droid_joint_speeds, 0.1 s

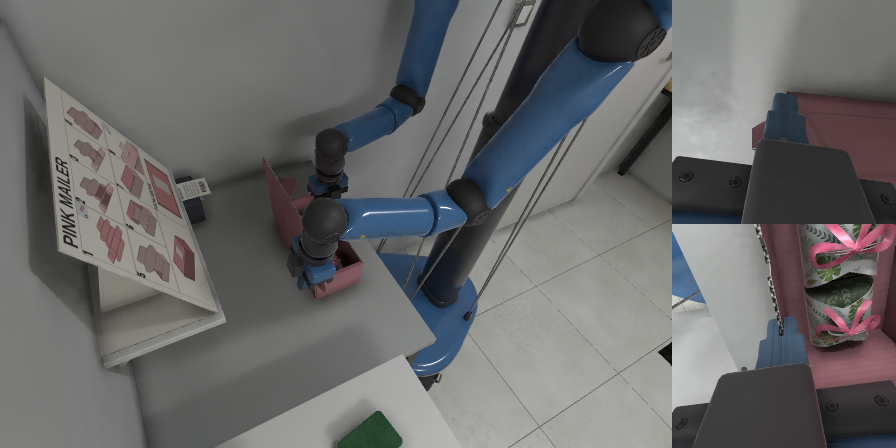R joints -22 -2 101 0 -99 -69, 397 -89 77, 0 0 -100, 100 1 0, 3. L joints -3 20 87 8 -103 6, 570 155 165, 7 -14 -99, 1 -99 14, 0. Torso joints 789. Base. Camera 772 572 875, -35 -56 -75, -89 45 8

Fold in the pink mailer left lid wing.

[0.00, 0.00, 0.00, 0.00, 0.00, 0.00, 1.00, 0.05, -0.53, 0.73, -0.01, 0.08, 0.03, 1.00, 0.000, 0.000, 0.000, 0.00]
